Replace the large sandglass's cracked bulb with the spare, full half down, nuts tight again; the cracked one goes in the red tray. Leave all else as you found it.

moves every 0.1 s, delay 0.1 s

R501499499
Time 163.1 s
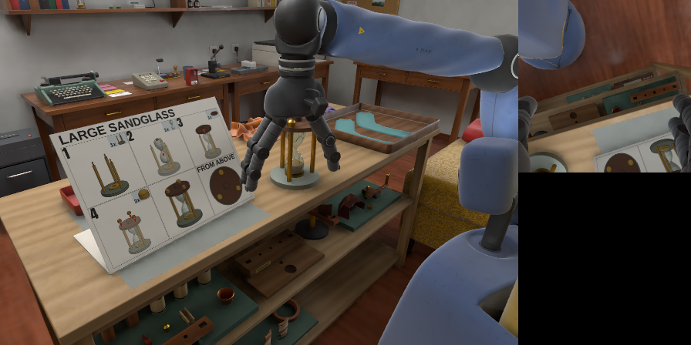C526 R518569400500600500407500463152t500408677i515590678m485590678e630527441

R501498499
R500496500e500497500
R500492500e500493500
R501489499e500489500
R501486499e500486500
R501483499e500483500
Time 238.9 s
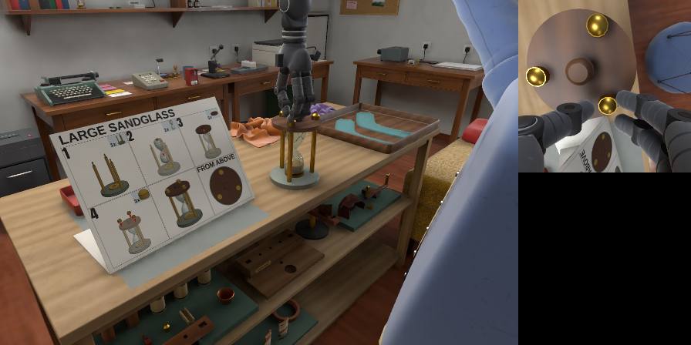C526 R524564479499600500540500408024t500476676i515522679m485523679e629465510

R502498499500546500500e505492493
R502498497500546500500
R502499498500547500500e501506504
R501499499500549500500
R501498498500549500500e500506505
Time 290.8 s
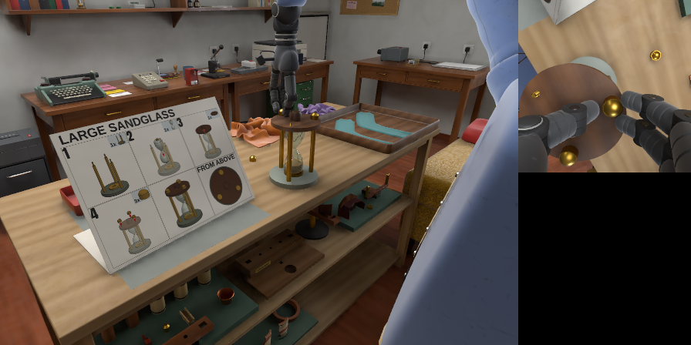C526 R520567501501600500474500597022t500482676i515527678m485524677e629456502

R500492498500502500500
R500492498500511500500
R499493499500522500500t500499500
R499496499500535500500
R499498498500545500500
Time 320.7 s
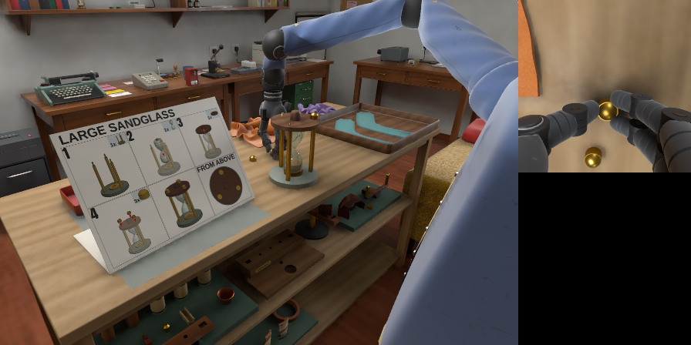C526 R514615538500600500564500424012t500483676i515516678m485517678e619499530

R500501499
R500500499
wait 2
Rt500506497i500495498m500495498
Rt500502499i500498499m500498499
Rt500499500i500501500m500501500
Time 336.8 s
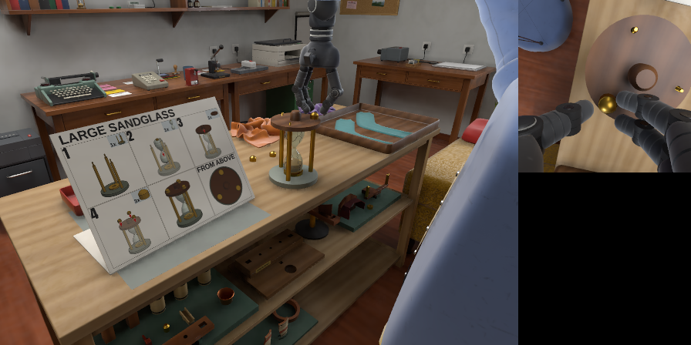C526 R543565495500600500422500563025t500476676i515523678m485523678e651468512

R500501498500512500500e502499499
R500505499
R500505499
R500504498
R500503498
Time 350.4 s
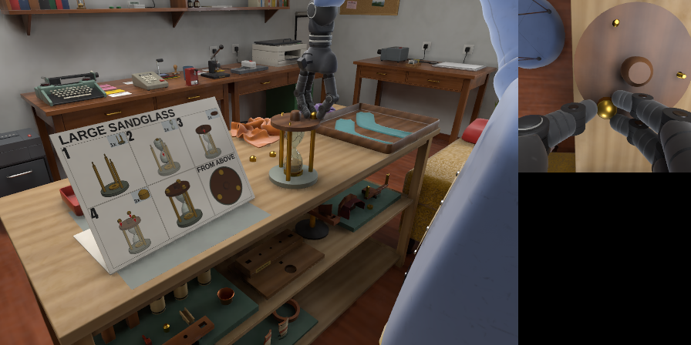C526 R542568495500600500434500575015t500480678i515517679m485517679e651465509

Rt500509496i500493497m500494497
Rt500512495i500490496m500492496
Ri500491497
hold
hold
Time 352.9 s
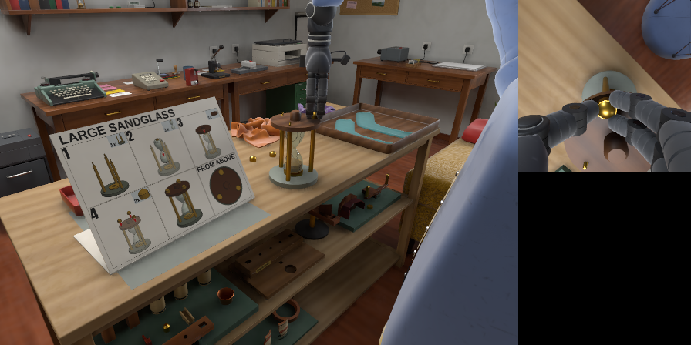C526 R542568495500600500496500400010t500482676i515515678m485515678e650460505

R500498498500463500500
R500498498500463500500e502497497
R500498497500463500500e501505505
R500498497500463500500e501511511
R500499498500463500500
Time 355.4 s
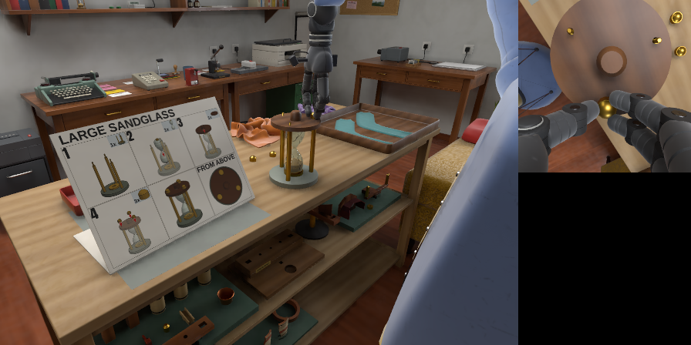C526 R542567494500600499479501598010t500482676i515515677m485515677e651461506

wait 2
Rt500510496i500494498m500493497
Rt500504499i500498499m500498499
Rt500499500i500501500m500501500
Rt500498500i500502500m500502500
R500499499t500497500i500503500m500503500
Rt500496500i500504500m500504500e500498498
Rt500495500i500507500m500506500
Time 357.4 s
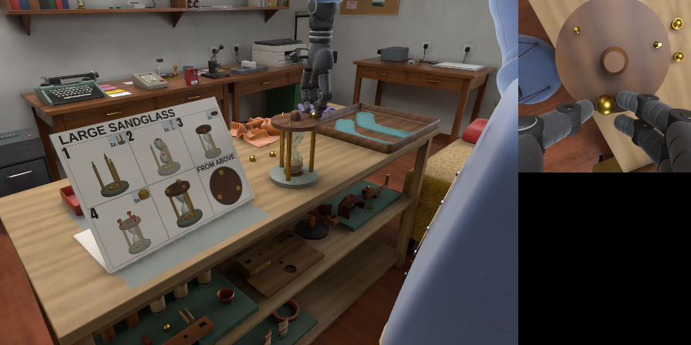C526 R542565494500600500479500598025t500476677i515523678m485523678e652459504

R498498499500543499500e497506505
R498499498500548500500
R499499498500549500500e499506506
R499499499500549500500
R499498499500549500500e499506506
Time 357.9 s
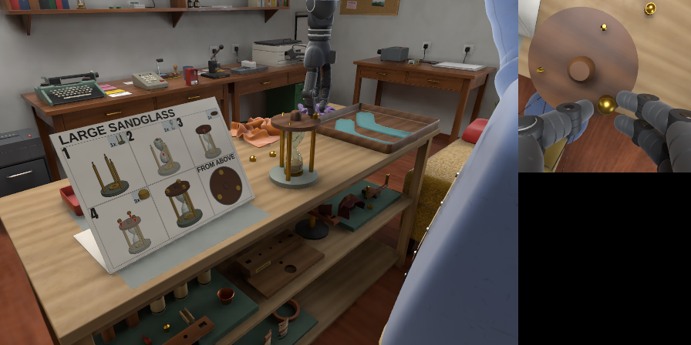C526 R542564495500600500554500584025t500476677i515523678m485523678e651461506

R499499500500550500500
R499499500500550500500
R499499500500549500500e499507506
R500499500500549500500
R500499500500549500500e500506505
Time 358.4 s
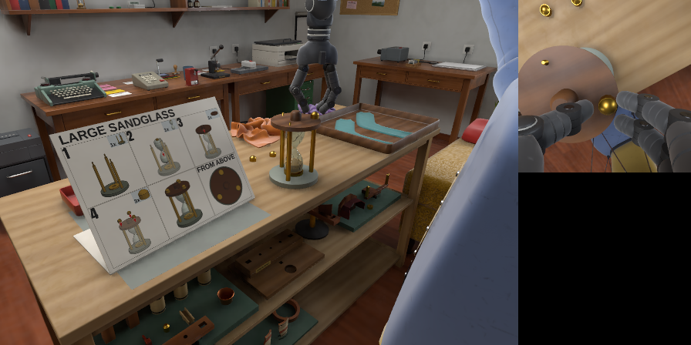C526 R541564495500600499600501508025t500476677i515523678m485523678e650465509

R501500500500550500500
R501499500500550499500
R501499500500550499500e500507505
R500499499500549500500
R501499498501547500500e502505504
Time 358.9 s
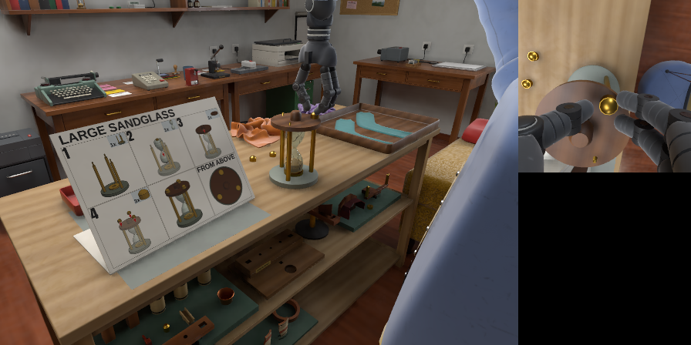C526 R542564496500600500566500425025t500476677i515523678m485523678e650468512

R502499499500546500500e503493495
R502498498500546500500e504491492
R502497498500547500500
R501499498500547500500e501506504
R501499499500547500500
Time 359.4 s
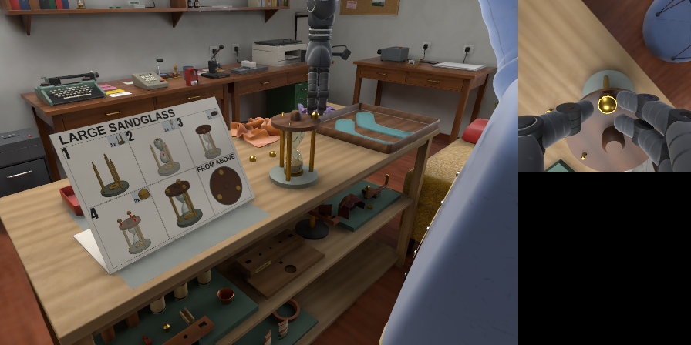C526 R542564496500600500485500401025t500476677i515523678m485523678e651466511

R501498498500547500500e500506505
R501498497500547500500
R501498497500547500500e502498498
R501499497500546500500e503491492
R501498497500546500500e502495496
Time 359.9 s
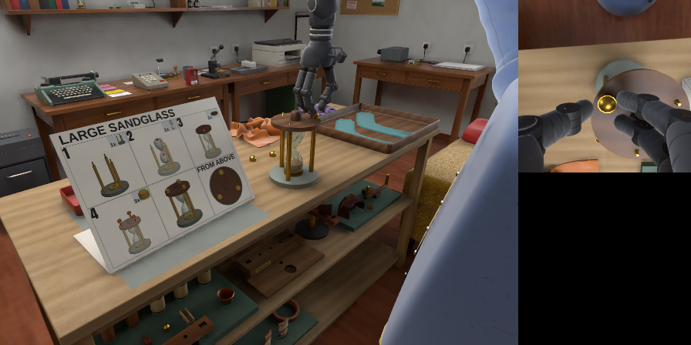C526 R543564495500600500414500449025t500476677i515523678m485523678e651468512

R500499497500546500500
R500499498500546500500e501507505
R500500497500547500500
R500498496500547500500e501506504
R499498497500542500500e502498498
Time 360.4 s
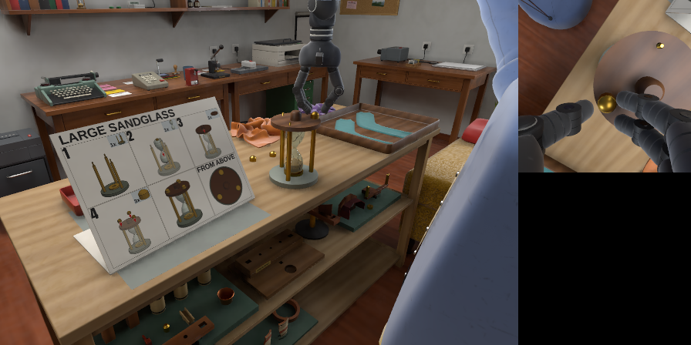C526 R543564495500600500405500533025t500476677i515523678m485523678e651467511

R499498498500533500500e503490492
R500500498500521500500
R501503498
R500505499
R500505499
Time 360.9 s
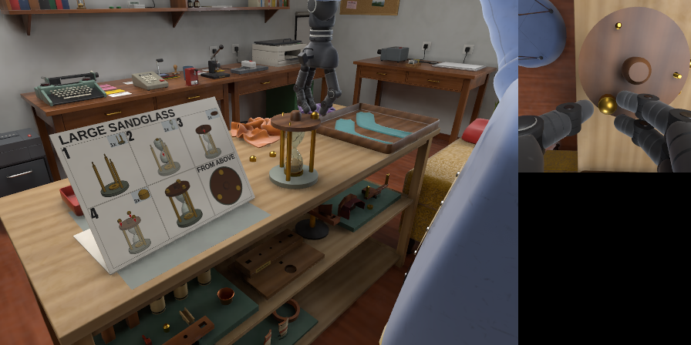C526 R543565494501600500434501575025t500476677i515523678m485523678e651465510

R500504498
R500503498
Re501501500
R500500498
hold
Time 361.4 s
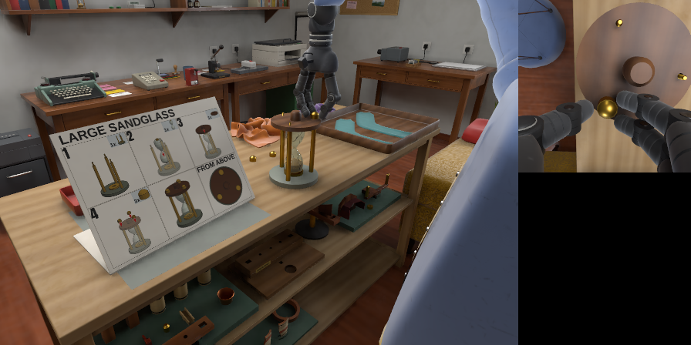C526 R543567494501600500433501574025t500476677i515523678m485523678e651466510

hold
Rt500501500
Rt500505500i500496500m500496500
hold
Rt500505500i500496500
Rt500505500i500496500m500496500
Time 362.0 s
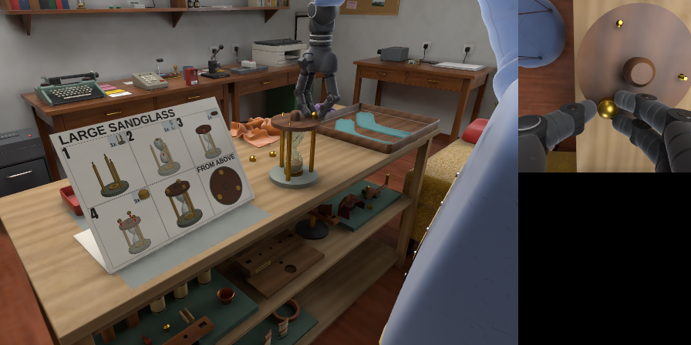C526 R543567494500600500433501574018t500480677i515520678m485520678e651466510

Rt500501500i500500501m500501500
Rt500505498i500496499m500496499
Rt500511495i500492497m500492497
Rt500514494i500489495m500489496
hold
Rt500514494i500489496m500490496
Rm500490497
Rt500513495
hold
R500498499500496500500
R500498499500488500500
R500498499500478500500
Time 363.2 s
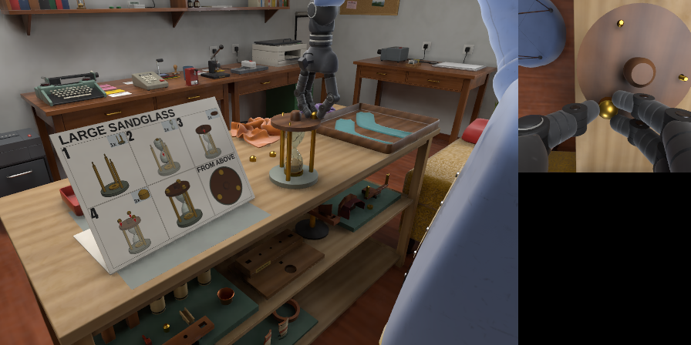C526 R543567494501600499432501573013t500483676i515518677m485518677e651466510

R500498500501469500500e503497498
R500498500501465501500
R500498499500463500500e503497497
R500499500500463500500
R499499500500463500500e501496497
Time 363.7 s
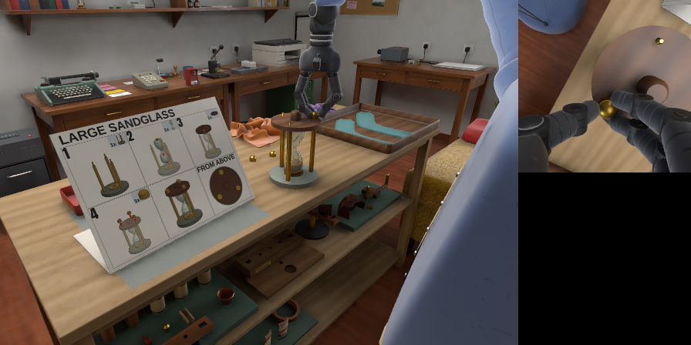C526 R543567494500600500403500526011t500483676i515516677m485517677e651465509

R500499500500463500500
R499499500501462500500
R499499499501463500500e501498498
R500499499500463500500
R499499499500463500500e502496497
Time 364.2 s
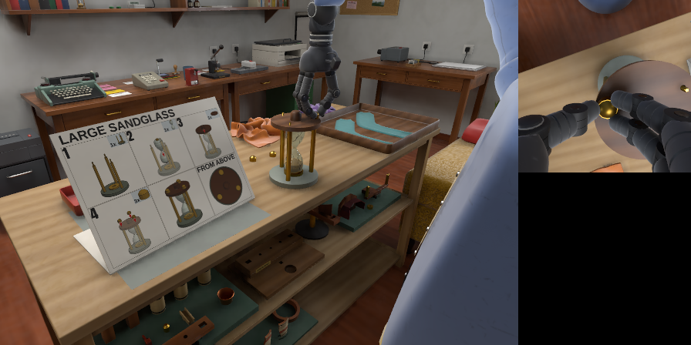C526 R543567495500600500409500458011t500483676i515516677m485516677e651462507

R499499499500463500500
R499498498500463500500e501496496
R499499498500463500500
R499499498500462500500
R499499498500462500500t500513495i500493498e501497497
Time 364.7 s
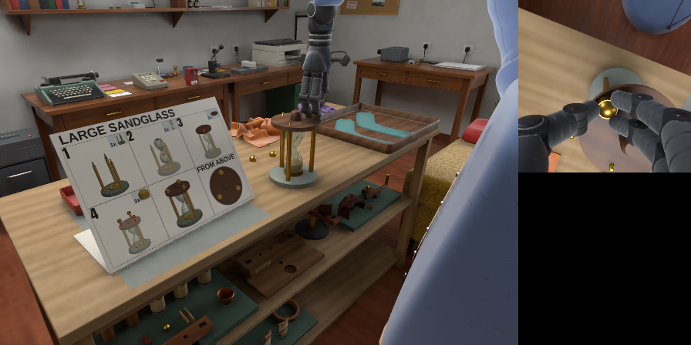C526 R543567495500600500457500410011t500483676i515516677m485516677e651460505

R500499498500463501500e502505505
R500499498500463501500e501511511
R500499498500463500500
R499499497500463500500
R499499497501463500500
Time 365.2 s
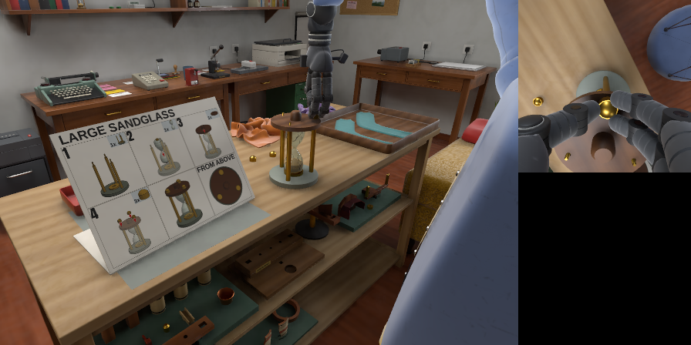C526 R542567496500600500525500403010t500483676i515516677m485516677e651461506

R500499497500463500500e500497496
R500499497500463500500
R500499497500463500500
R500499497500463500500e500506506
R501499497500463500500e500510509
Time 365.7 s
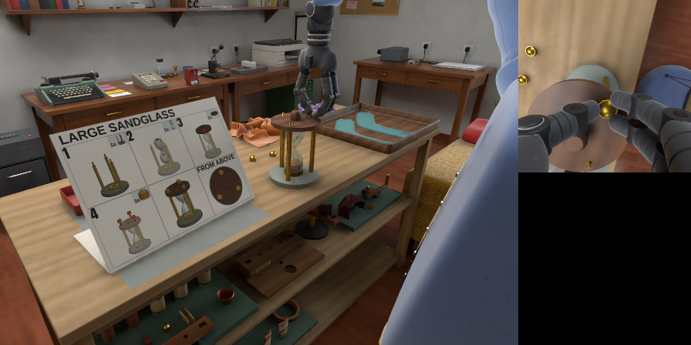C526 R542567495500600500581500441010t500483676i515516677m485516677e650459504

R501500498500463500500t500514494i500492497m500491496
R501500497500463500500
R501499497500463500500e501497498
R501499498500463500500
R502500498500462500500
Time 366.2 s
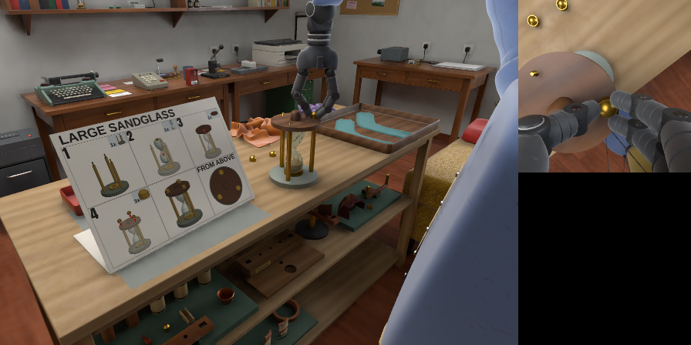C526 R542567495500600500600500506009t500484676i515516677m485515677e650460505

R502500498500463500500t500509497i500495499m500495499e501497497
R501500498500463500500t500505499i500498500m500498500e500505504
R501500498500463500500t500503499i500500501m500499500e499512510
R501501498500463500500
R501501498500463500500
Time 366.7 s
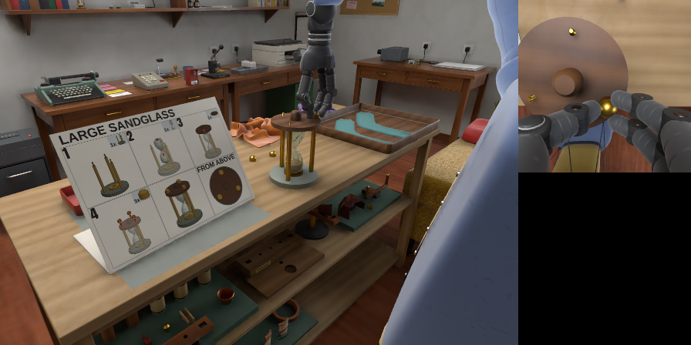C526 R542567494500600499572501569010t500484676i515516678m485516677e651460505

R501501498501463500500i500498499
R502501498501463500500e501497497
R502501498500463499500t500504499
R501501499500463499500
R501501499500468500500e502498497
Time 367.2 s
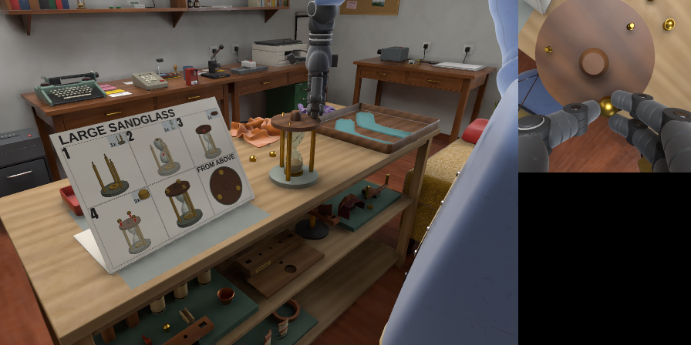C526 R542567494500600500511500599011t500484676i515517678m485516677e651458504

R501501499500475500500
R501501500500485500500
R500501500500494500500
hold
R500501499
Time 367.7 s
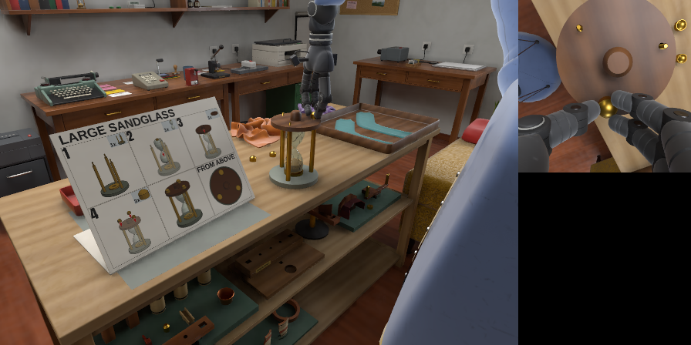C526 R542567494500600500473500596011t500483676i515517677m485516677e651457502

hold
Rt500502500i500499500m500499500
Rt500499500i500501500m500501500
Rt500498500i500502500m500502500
Rt500497500i500503500m500503500
Rt500496500i500505500m500504500
Rt500495500i500505500m500506500
Rt500495500m500504501
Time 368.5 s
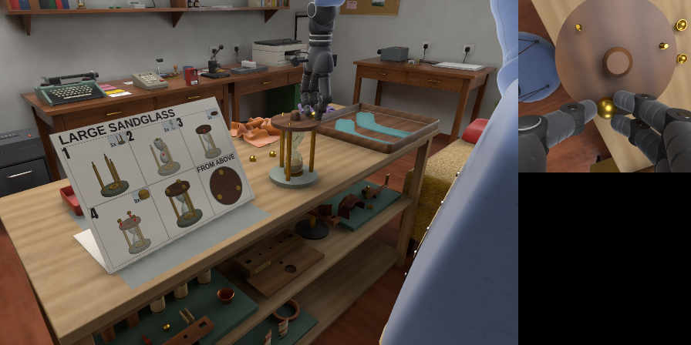C526 R542567494500600500473500596019t500479677i515520677m485519677e651457502

Rt500497500
Rt500499500m500501501
R500498498
R500495498
R500493498
R499492498500507500500
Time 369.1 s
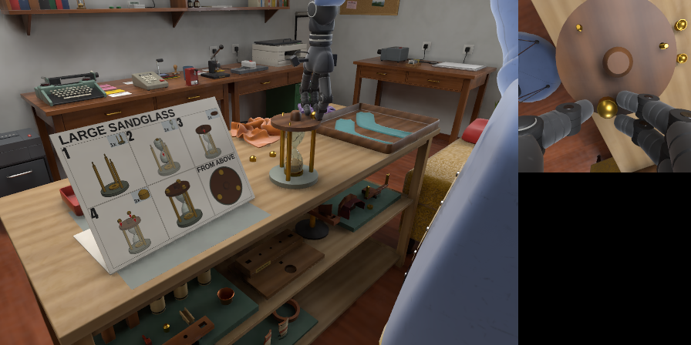C526 R542567494500600500473500596025t500475677i515523678m485523678e651457502

R499492499500517500500
R499494499500530500500e500503503
R499497499500541500500
R498499499500547500500e498507506
R498499499500549500500
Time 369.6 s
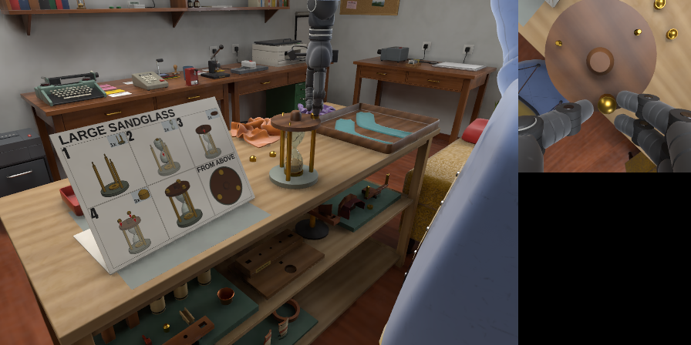C526 R542564494500600500514500599025t500475677i515523678m485523678e651458503

R499498499500550500500
R500498499500550500500e499507507
R499499500500549500500
R499499499500549500500e498506506
R500499500500550500500
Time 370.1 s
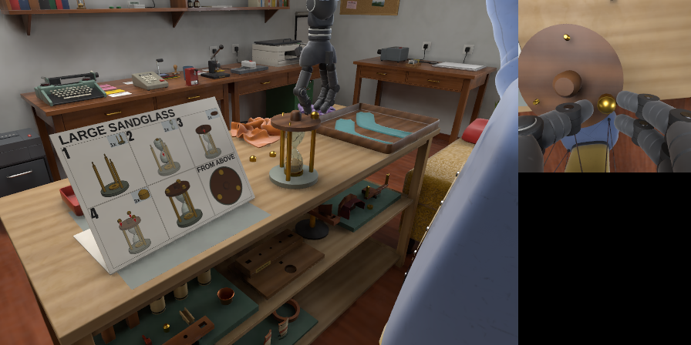C526 R542564495500600499587501549025t500475677i515523678m485523678e651461506

R500498500500550500500e499507506
R500499500500550499500
R500499499500550499500e499507506
R501499499500550500500
R501498500501549500500e502507505
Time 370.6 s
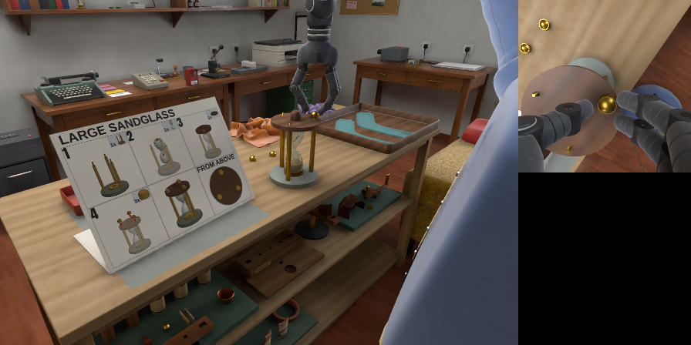C526 R542564495500600499591500459025t500475677i515523678m485523678e650464509

R501499500500549500500
R501499499500549500500e500506505
R501499499500548500500
R501499498500547500500e500506505
R502500498500547499500
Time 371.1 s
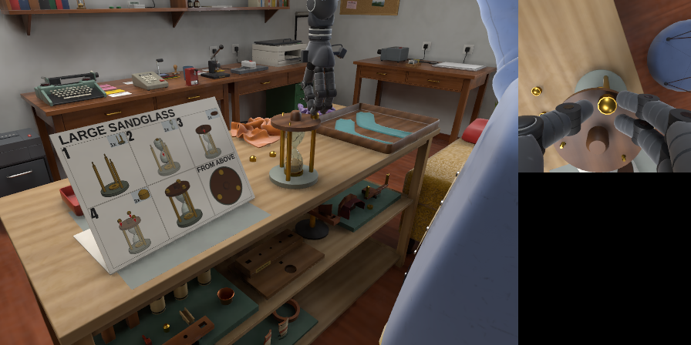C526 R542564495499600500523500403025t500475677i515523678m485523678e651467511

R502498499500547499500e501505504
R501498499500546500500e504494494
R501498498500546500500e504492492
R501498496500546500500
R501499497500547500500e502506505
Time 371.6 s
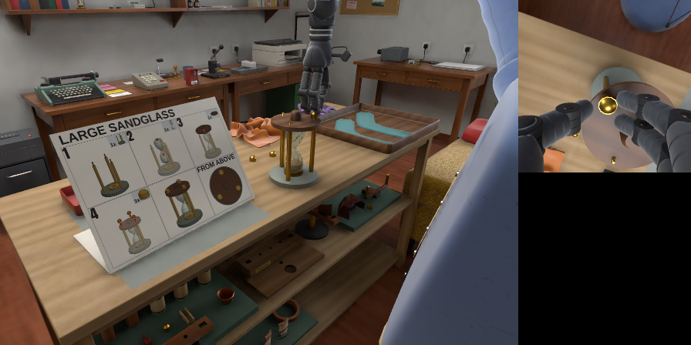C526 R543564495500600500441500420025t500475677i515523678m485523678e651466510

R501500499500547500500
R501499498500547500500e501505505
R500498497500546500500
R500498497500546500500e501503502
R500499497500546500500e502493493
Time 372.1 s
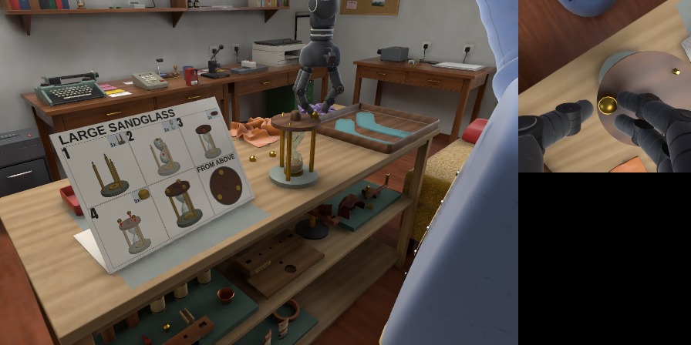C526 R543564495500600500400500493025t500475677i515523678m485523678e651468512

R500499497500545500500e502492493
R499497497500543500500e501496497
R499499498500536500500e502493493
R499500499500526500500e502493493
R500502498500513500500
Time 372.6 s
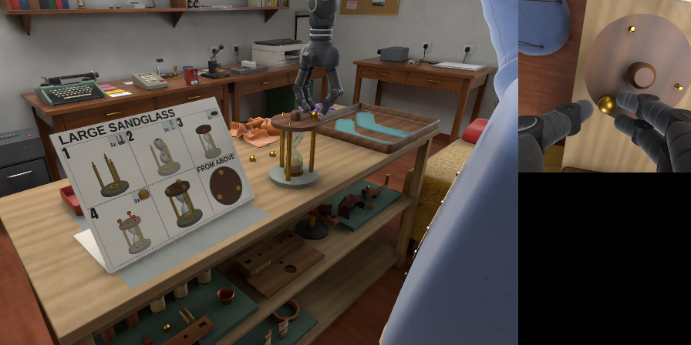C526 R543564494501600500425501566025t500475677i515523678m485523678e651464508

R500504498
R500506498
R500505498
R500503498
R500502498
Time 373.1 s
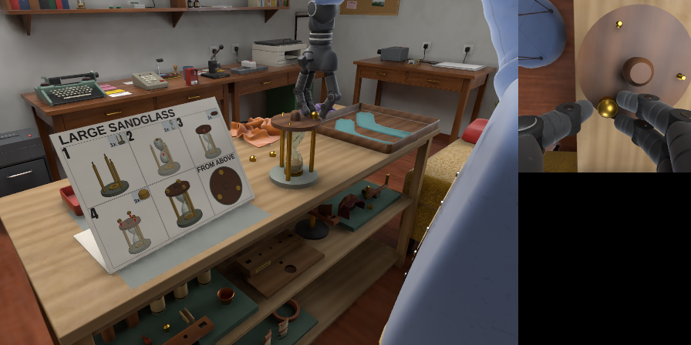C526 R543567494501600499433501575025t500475677i515523678m485523678e651464509

hold
hold
hold
Rt500505500i500496501m500495500
hold
Rt500505500i500496500m500495500
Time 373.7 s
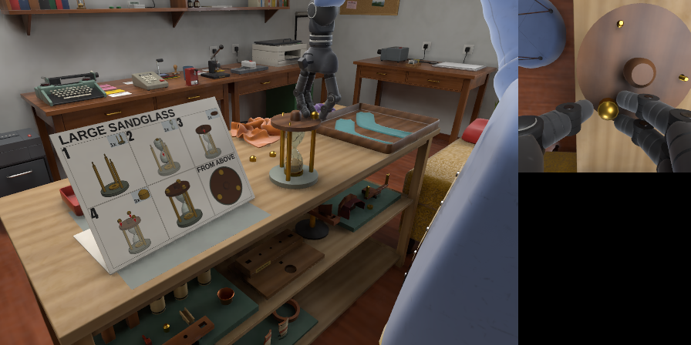C526 R543568494501600499433501574024t500476677i515523678m485522678e651464509

Rt500505500i500494500m500500499
Rt500505500i500494500
Rt500502499i500499499m500497499
Rt500505497i500496497m500492498
R500499499t500508497i500494497m500490498
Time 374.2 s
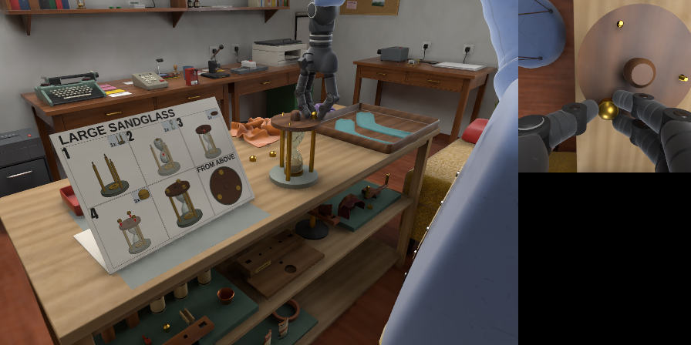C526 R543568494500600499433501574016t500481677i515519679m485520678e651464509

Rt500508497m500492498
hold
Ri500494498
hold
Rt500508497
R500498499501498500500m500492498
R500498499501491500500t500509497
R500498499500483500500t500510496i500493497m500492497e503499499
R501499499500473500500
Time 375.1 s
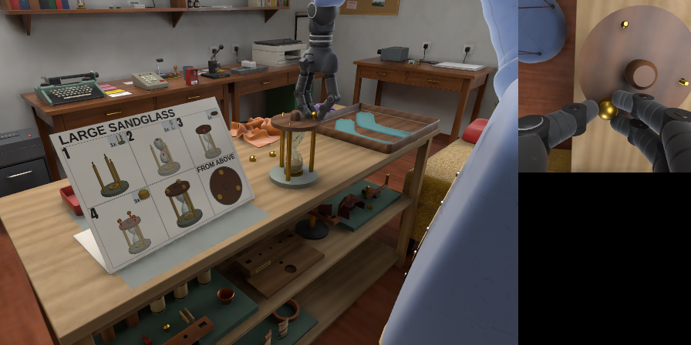C526 R543568494501600500427500568014t500482676i515517678m485518678e651464509

R501499499500466500500i500494498m500492497e503498498
R501498500500463500500t500511496i500494498m500491497
R500498500500463500500e502497498
R500499499500463500500i500493498
R500498499500462500500t500510496e501496497
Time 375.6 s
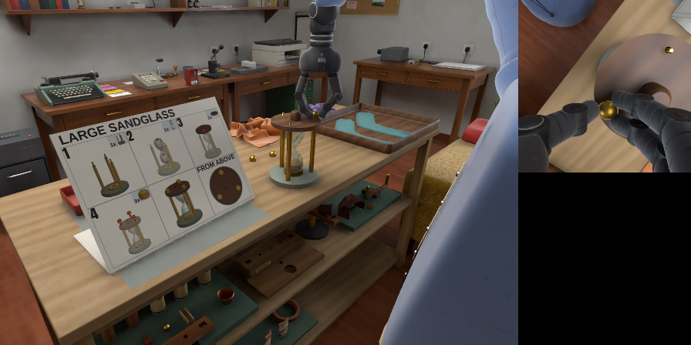C526 R543568494500600500401500511012t500483676i515517677m485517678e652462507

R500498499500462500500
R500498499501463500500
R500499499501463500500e500497496
R500499499500463500500
R499498499500463500500e500497496
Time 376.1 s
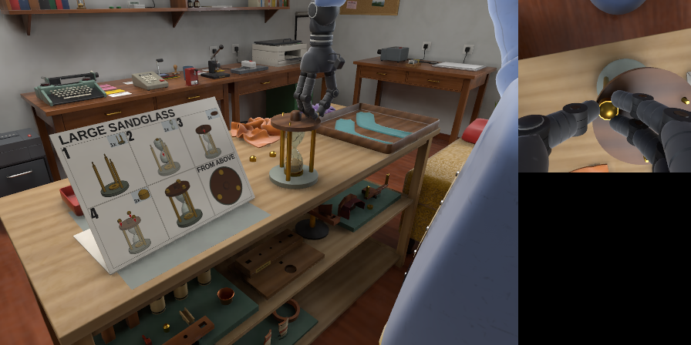C526 R543568495500600500417500445012t500483676i515517678m485517678e652460505

R499499500500463500500
R499499499500463500500e499510509
R499499499500463500500
R499499499500463500500
R499498498501463500500
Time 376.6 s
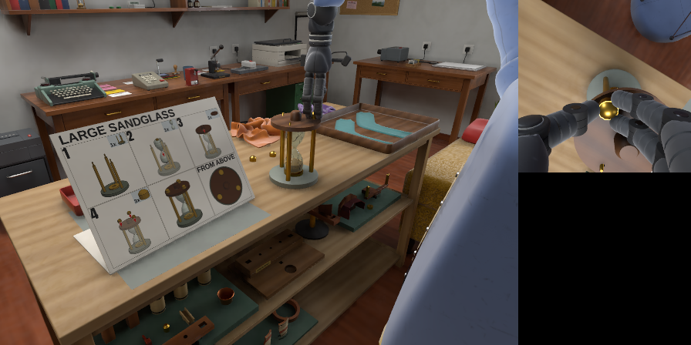C526 R543568496500600500471500404012t500483676i515517678m485517678e651461506

R500498498501463500500e500497498
R500499498500463500500
R499499498500462500500e500497497
R499499498500463500500e500506505
R500499498500463500500e500511510
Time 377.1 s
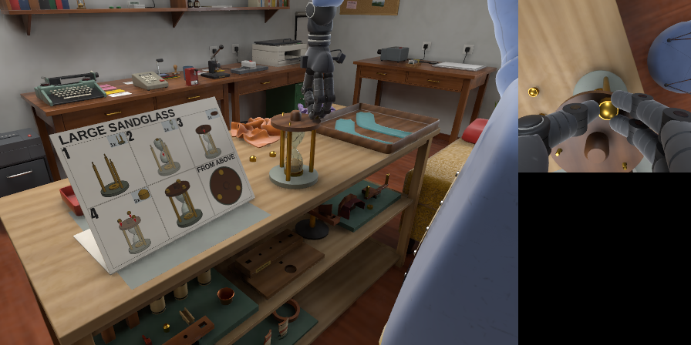C526 R542567496500600500539500408012t500483676i515517678m485517678e651459504

R500499498500463500500
R500498498500463500500
R500498497500463500500e501497498
R500499497500462500500
R500499497500462500500
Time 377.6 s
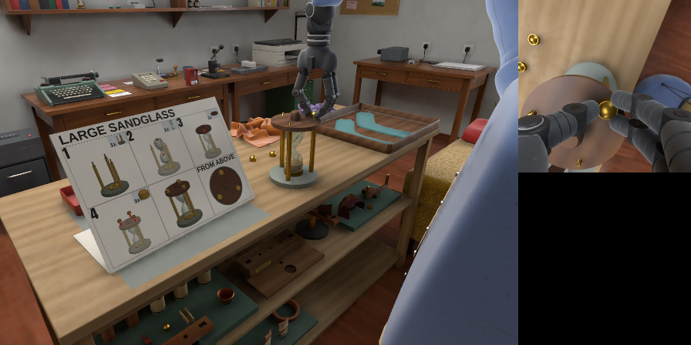C526 R542567495500600500589500454012t500483676i515516678m485517678e650460505

R501499498500463500500e501497496
R501499498500463500500e501506504
R501498497500463500500e501511510
R501499498500463500500
R501499498500463500500
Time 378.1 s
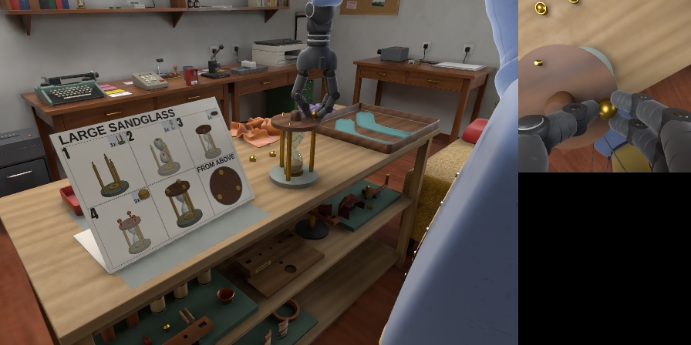C526 R542567495500600499598500522012t500482676i515516678m485517678e650461505

R501498498500463500500e501497497
R501498498500463500500
R501498498500463500500
R501498498500463500500e501497497
R501498498500463500500e501505505
